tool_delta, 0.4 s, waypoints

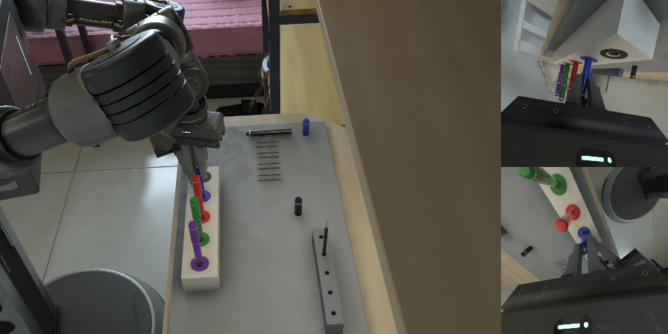R -131 708 736, 0 100 0, -98 0 21, 11. L -135 748 746, 40 48 -78, 89 0 45, 12. Base. Camera 1742, -3 70 72, 100 4 0

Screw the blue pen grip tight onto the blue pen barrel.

R501500500499500555489 L500500500500500500488
